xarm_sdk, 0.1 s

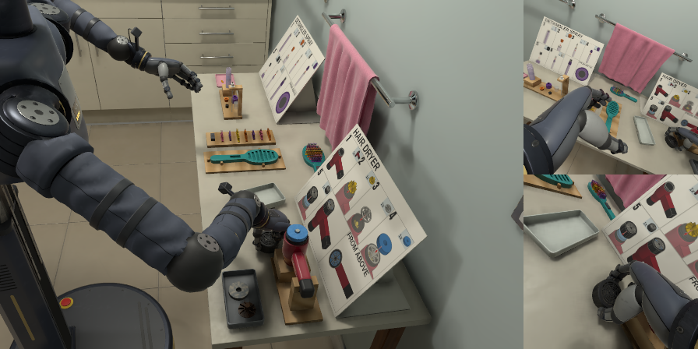R 541 -135 21, 0 0 -100, 93 38 0, 53, tips 15 12 124, 24 80 125, 6 80 125, -10 40 64, -21 39 58. L 400 303 253, 35 -76 -54, -91 -41 0, 88, tips 15 5 124, 21 -98 126, 4 -98 125, -13 -99 122, -28 -99 105. Base. Camera 229 -886 909, 27 73 -63, 95 -30 6
right.set_servo_cartesian([540.6, -135.1, 20.6, -179.8, 0.1, 112.1])
right.set_gripper_position(472)
right.move_thumb(15.4, 11.7, 124.5)
right.move_index(23.8, 80.1, 125.4)
right.move_middle(6.3, 80.1, 125.4)
right.move_ring(-9.6, 40.4, 63.8)
right.move_little(-21.2, 39.2, 57.6)
left.set_servo_cartesian([399.9, 303.3, 252.7, 179.7, -57.0, -65.4])
left.set_gripper_position(782)
left.move_thumb(14.9, 5.2, 124.4)
left.move_index(21.1, -98.3, 125.5)
left.move_middle(3.6, -98.0, 125.5)
left.move_ring(-13.0, -98.9, 121.9)
left.move_little(-27.5, -98.8, 105.2)
base.move(0.0, 0.0, 0.0)

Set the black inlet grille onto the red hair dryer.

right.set_servo_cartesian([540.8, -135.5, 38.4, -179.8, 0.1, 112.7])
right.set_gripper_position(340)
right.move_thumb(16.4, 31.4, 121.4)
right.move_index(22.8, 70.1, 124.4)
right.move_middle(6.3, 69.0, 123.3)
right.move_ring(-9.6, 40.4, 60.9)
right.move_little(-20.0, 39.2, 56.0)
left.set_servo_cartesian([400.1, 303.2, 252.6, 179.7, -57.0, -65.4])
left.set_gripper_position(785)
left.move_thumb(15.0, 5.1, 124.4)
left.move_index(21.0, -99.2, 125.4)
left.move_ring(-12.9, -99.1, 121.9)
left.move_little(-27.2, -98.5, 105.2)
